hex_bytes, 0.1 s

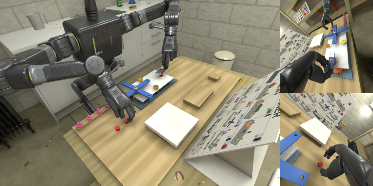R -94 459 420, 0 100 0, 72 0 -70, 40, tips 15 19 125, 23 74 126, 7 74 125, -10 40 66, -22 39 60. L 109 412 735, 0 100 0, 20 0 98, 13, tips 15 -32 124, 24 -59 125, 6 -61 126, -11 -42 56, -22 -42 51. Base. Camera 519, -5 64 77, 100 8 0

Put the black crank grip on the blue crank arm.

8007FC868800800800946800800800800800800800800800800800800800800800800800800800800800E177FA86081A8077D280D8007CB814800800800800800800800800800
